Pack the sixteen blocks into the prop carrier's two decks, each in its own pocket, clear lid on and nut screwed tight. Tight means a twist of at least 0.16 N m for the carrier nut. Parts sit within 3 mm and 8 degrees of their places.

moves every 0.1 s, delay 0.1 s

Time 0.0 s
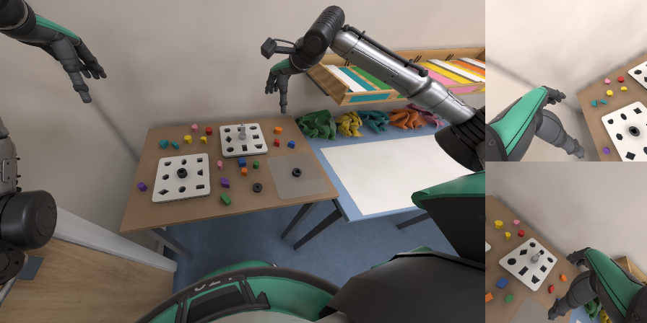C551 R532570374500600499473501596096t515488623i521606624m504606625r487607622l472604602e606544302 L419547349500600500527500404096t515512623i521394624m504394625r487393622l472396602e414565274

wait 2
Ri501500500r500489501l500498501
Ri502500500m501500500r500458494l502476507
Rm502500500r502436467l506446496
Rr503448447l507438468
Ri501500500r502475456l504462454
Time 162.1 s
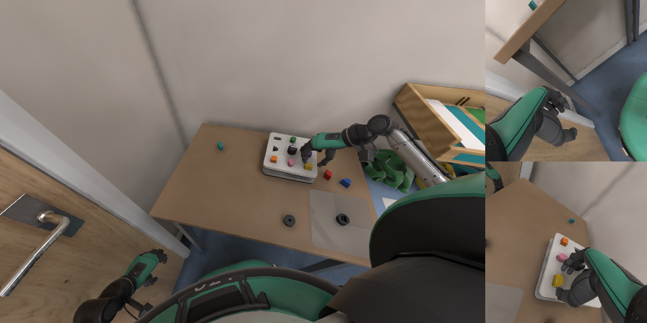C551 R570613344500600500415500553034t515522624i524571625m506572625r490541561l478540555e615576255 L432678270500600500479500402040t515481625i521426625m504426625r488425622l473423609e423585175

R514497501500536501500l500501503
R513499501500537500500l500500502
R513500501500537499500r500501501
R514501501500537499500r500501501
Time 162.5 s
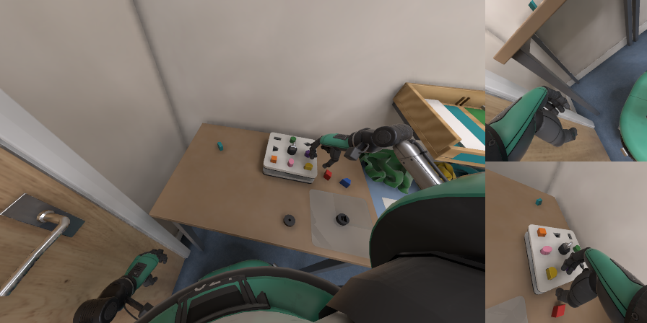C551 R576612345499600500454500589035t515521624i524572625m507572625r490539565l478540559e612580246 L432678270500600500479500402040t515481625i521426625m504426625r488425622l473423609e423585176

R514502501500536500500
R513503501500536500500
R513505501500537499500
R513506501500537499500
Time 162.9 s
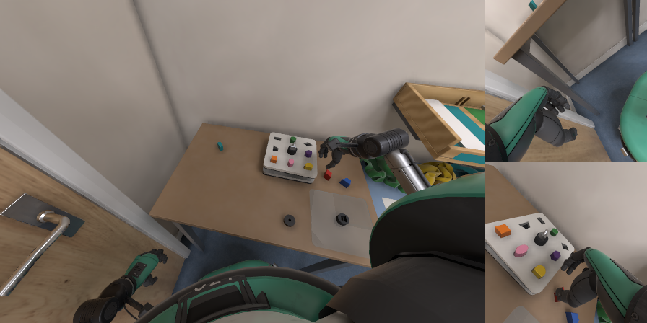C551 R582613345499600500507500600035t515521624i524572625m507572625r490540566l478539559e606587243 L432678270500600500479500402040t515481625i521426625m504426625r488425622l473423609e423585176

R514507501499537500500
R514510501499537500500
R513513501499535499500
R509518500499526499500
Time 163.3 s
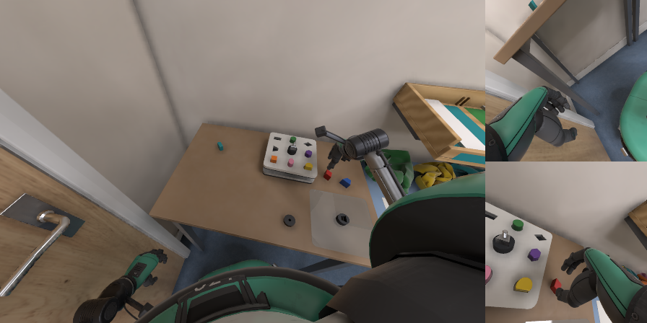C551 R588616345499600501559500581035t515521624i524572625m507572625r490540566l478539559e597594247 L432678270500600500479500402040t515481625i521426625m504426625r488425622l473423609e423585176

R505520500499517500500
R503514500500509500500
hold
hold
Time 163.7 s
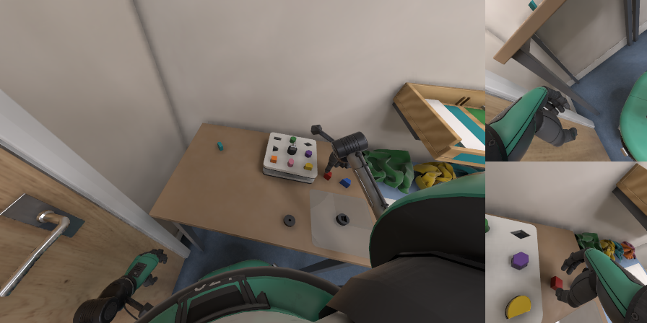C551 R591623345499600500580501561035t515521624i524572625m507572625r490540566l478539559e592597250 L432678270500600500479500402040t515481625i521426625m504426625r488425622l473423609e423585176

hold
hold
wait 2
R500505500499499500500
R500510500
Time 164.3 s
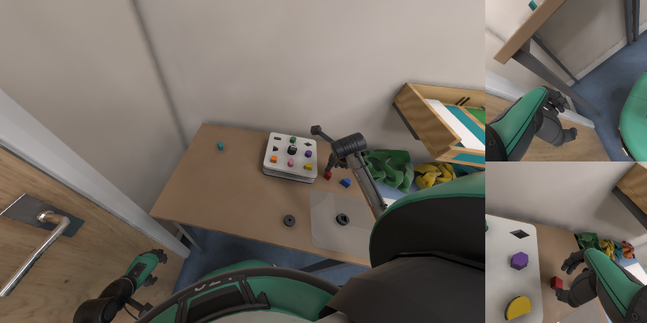C551 R591623345499600500580500561035t515521624i524572625m507572625r490540566l478539559e592597250 L432678270500600500479500402040t515481625i521426625m504426625r488425622l473423609e423585176

R501514500500499500500e502499496
R501515500e502499495
R500513500
R499509500
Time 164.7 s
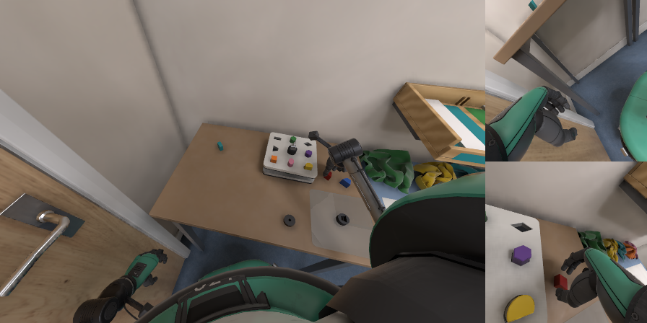C551 R591629345499600500579501562035t515521624i524572625m507572625r490540566l478539559e592597249 L432678270500600500479500402040t515481625i521426625m504426625r488425622l473423609e423585176

R500505500
hold
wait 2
Rt500506500i500495500m500494500
R500500500500501500500t500511500i500489500m500489500
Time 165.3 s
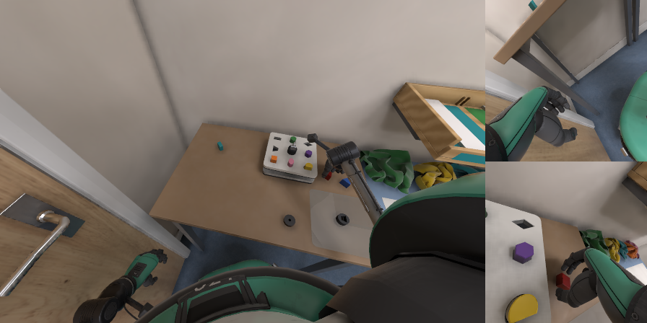C551 R591631346499600500579501562035t515521624i524572625m507572625r490540566l478539559e592597248 L432678270500600500479500402040t515481625i521426625m504426625r488425622l473423609e423585176

Rt501511498i499495499m499495499l501500499
R500500500500499500500t500501500i500499500m500499500l501500500
Rt500500499i500499500m500499500
R500499500t502516495i499490498m500490497r500500499l500500499
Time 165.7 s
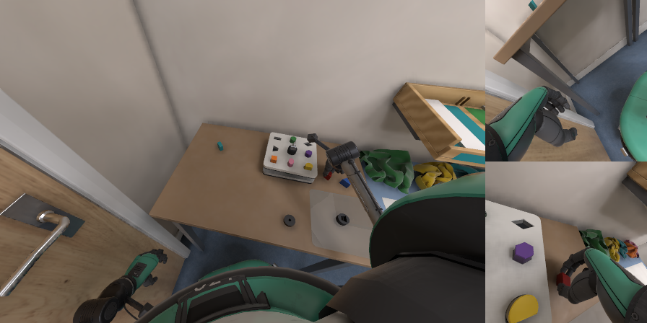C551 R591632346499600500579501561020t515530624i524566625m506565625r490540566l479539559e592597248 L432678270500600500479500402040t515481625i521426625m504426625r488425622l473423609e423585176

R500498500t504533486i497481494m499482492r500500497l500500497
R499495501t505541479i497478491m499479489
R498481503500497500500r500500497
R497467507500492500500r500500497l501501498
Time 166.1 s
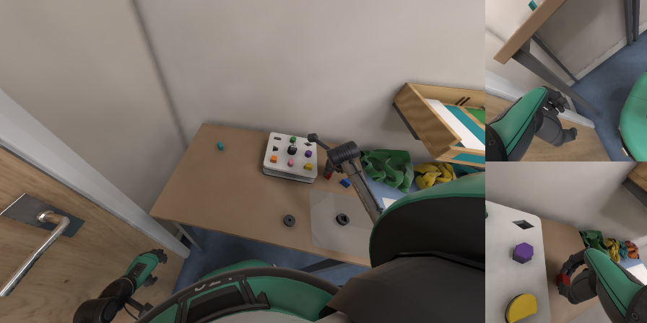C551 R591631346499600500579501562014t515532623i524562625m508562624r490540563l479539557e592597248 L432678270500600500479500402040t515481625i521426625m504426625r488425622l473423609e423585176

R492461517500481500500t506538481i495483493m494481491l501501498
R486463526500470500500t507533485i496487495m494483493r500500497l501501498
R484471531500465500500t507526489i497490496m494486494r500500497l500500498
R483479533500463500500t507521492i499492497m497489495l500500498e519482525
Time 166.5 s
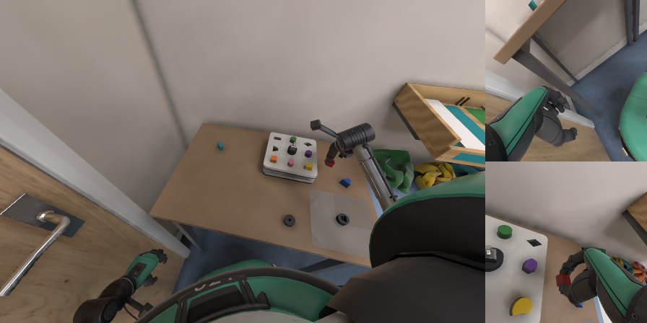C551 R588616353499600500559500581014t512532623i523561625m509562625r490540560l479540555e597594255 L432678270500600500479500402040t515481625i521426625m504426625r488425622l473423609e423585176

R483486533500463500500t505518495i499493498m499491497r500501498l500500498
R483491533500463500500t503516495m500492497r500501498l500501498
R484496532501464501500t502519494i498490497m499491497
R485501530501467501500r499501499
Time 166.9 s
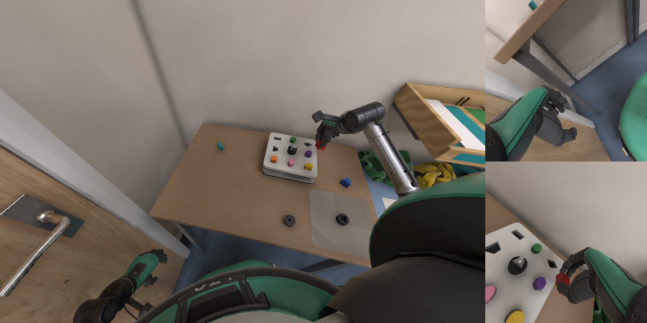C551 R580609367500600498508501600015t517532624i524563625m507562625r490541558l479540552e604586266 L432678270500600500479500402040t515481625i521426625m504426625r488425622l473423609e423585176

R489510522501476501500l500501499
R494516513501486501500t501521492i499489496m500490496r500502499
R497513505501493501500t501522492i499488496
hold
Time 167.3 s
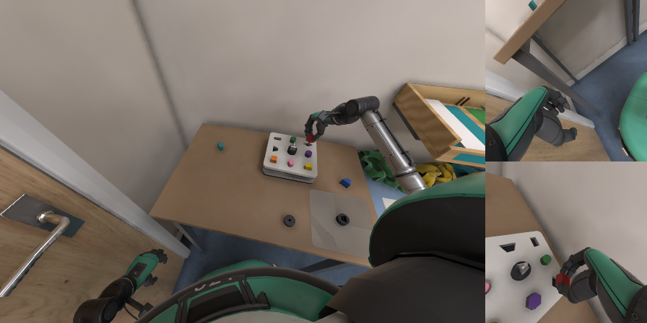C551 R576612376500600499471501596015t517532624i523563625m506562625r490542556l478542551e604582275 L432678270500600500479500402040t515481625i521426625m504426625r488425622l473423609e423585175

R500501500500500500500t501523491m499489495
R500500500
hold
hold
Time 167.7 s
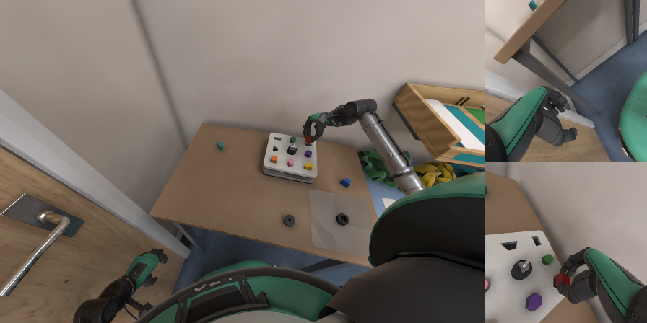C551 R575614377500600499469501595015t516532624i524563625m506562625r490543556l478542551e604583275 L432678270500600500479500402040t515481625i521426625m504426625r488425622l473423609e423585176

hold
R501501501501499500500
R501501502501498499500t501522492
R501503502500498499500
R501504501500498499500
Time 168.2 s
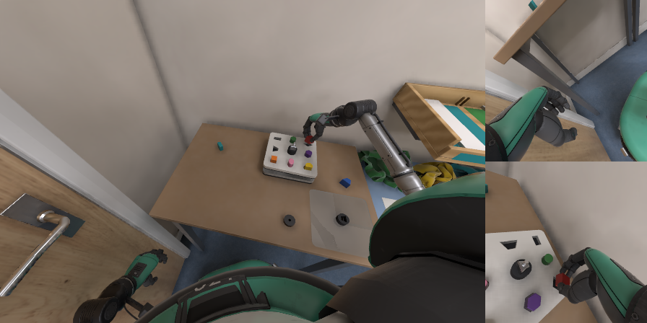C551 R576614377500600500468500595015t516532624i524562625m506562625r490543556l478542551e604583275 L432678270500600500479500402040t515481625i521426625m504426625r488425622l473423609e423585176

R501505500t501521492i498490496m500490495
R500506500
R500507500
R500507500t501523491i498488496m500489495
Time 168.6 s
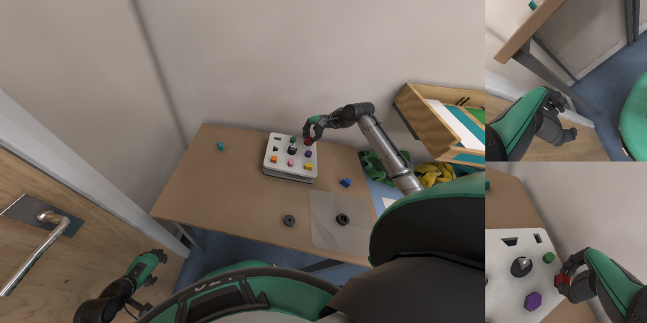C551 R576617377501600500467500594015t516532624i523563625m506562625r490543556l478542551e604583275 L432678270500600500479500402040t515481625i521426625m504426625r488425622l473423609e423585176

R500508500t502527489i498487496m500487495
R500507500t502528488i498486495m499487494
R500505500
Rt501526489i498486496
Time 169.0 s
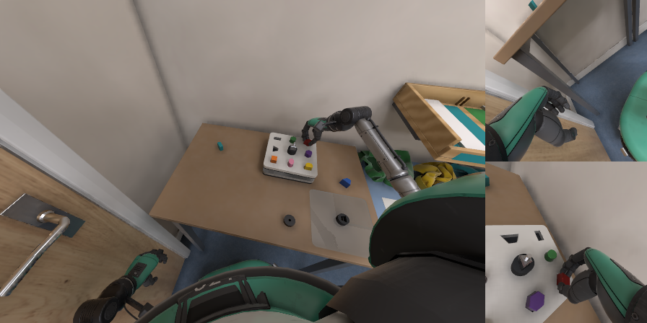C551 R576620377501600500467500594015t515532624i523563625m506562625r490543556l478542551e603584274 L432678270500600500479500402040t515481625i521426625m504426625r488425622l473423609e423585176

hold
R500500500
Rt501524491i499487496m500488495
Rt501522492i499489496m500489495
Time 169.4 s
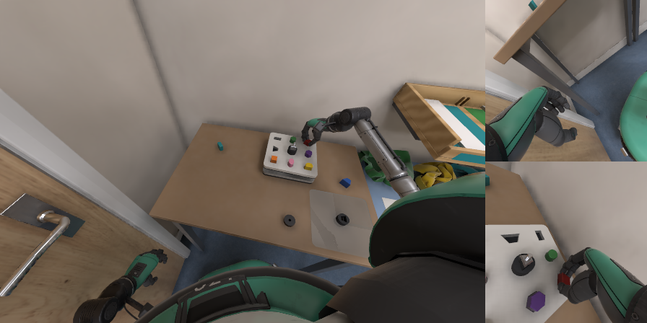C551 R576620377501600500467500594015t515532624i523563625m506562625r490543556l478542551e603584274 L432678270500600500479500402040t515481625i521426625m504426625r488425622l473423609e423585176

Rt500516495i499492497m500492497
Rt500506498i499497499m500497499
R500500500500501500500t500500499i499501500m499500500
Rt500499500i500502500m499501500
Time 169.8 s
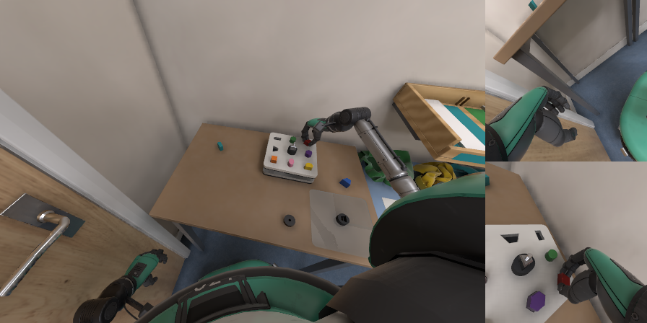C551 R576620377501600500467500594016t515531624i523563625m506563625r490543556l478542551e603584274 L432678270500600500479500402040t515481625i521426625m504426625r488425622l473423609e423585176

R500500500500499500500t500499500i500502500m500502500
Rt500499500i500502500m500503500
R500498500t500495500i500505500m500506500r500499501l500499501
R499489500m500504500r500497503
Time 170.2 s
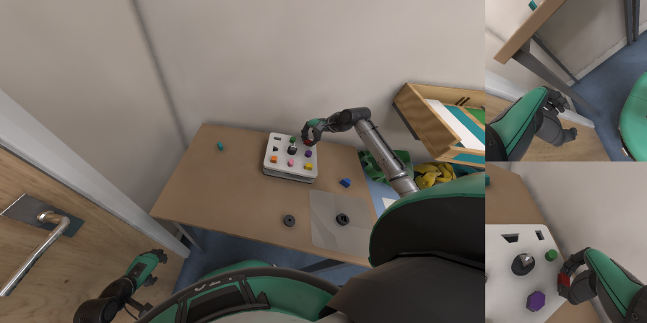C551 R576620377501600500466500594021t515529624i523565625m506565625r490543556l478542551e603584274 L432678270500600500479500402040t515481625i521426625m504426625r488425622l473423609e423585176

R496480500500502500500r500498506l501498505
R481479501500508502500m501501500r500499504l500499504
R465482502499515503500r500500503l501499506
R453487502499520504500r500500502
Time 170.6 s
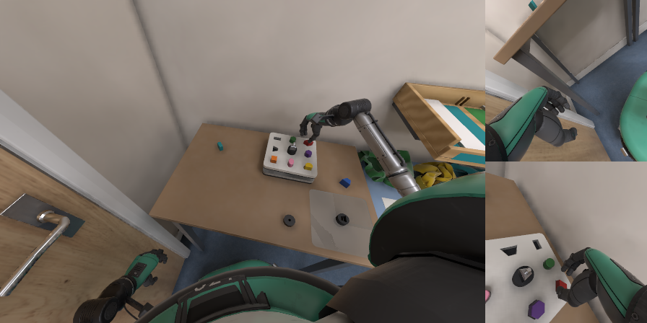C551 R570613378499600500474500597029t515525624i523569625m506569625r490540561l478540555e603583276 L432678270500600500479500402040t515481625i521426625m504426625r488425622l473423609e423585176

R447490503499524504500l501499504
R444492503499525505500r500500502l500500502
R444493503500525505500r500500502l500500501
R444495503501524504500
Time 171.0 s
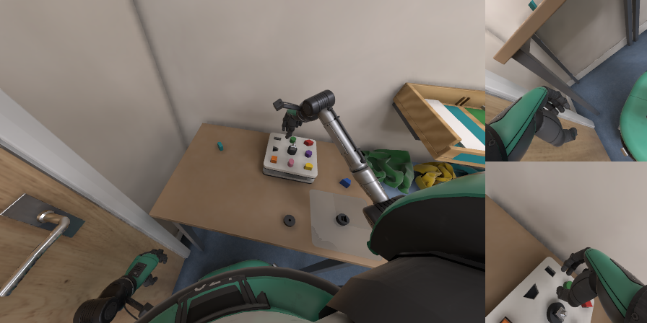C551 R547609379493600500509501600030t515524624i523569625m506569625r491540563l479539559e590589283 L432678270500600500479500402040t515481625i521426625m504426625r488425622l473423609e423585176

R444497503502524504500r500500502
R443499503502525505500
R443500502502525505500
R443502502502525504500e450493516
